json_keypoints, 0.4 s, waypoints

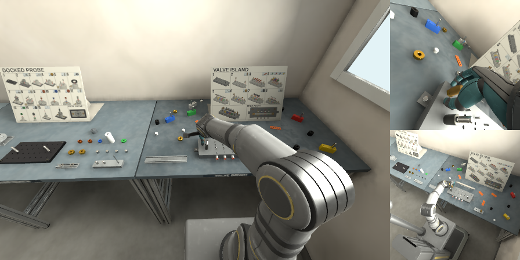R 479 105 40, -2 0 -100, 99 -10 -2, 29, tips 13 18 104, 18 60 105, 3 60 105. Base. Camera 21 156 552, 72 -2 -69, -3 -100 0
{"arm": {"points": [481.4, 105.0, 159.9, 454.8, 107.6, 40.3, 503.8, 102.7, 39.5], "thumb": [12.5, 18.2, 104.1], "index": [17.8, 60.4, 105.2], "middle": [3.0, 59.6, 104.7]}, "base": [0.0, 0.0, 0.000]}

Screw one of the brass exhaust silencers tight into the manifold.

{"arm": {"points": [481.9, 105.4, 161.9, 459.9, 92.6, 42.0, 502.8, 117.6, 41.8], "thumb": [12.6, 17.6, 104.2], "index": [17.8, 60.8, 105.3], "middle": [3.6, 60.4, 105.4]}, "base": [-0.1, -0.1, 0.000]}
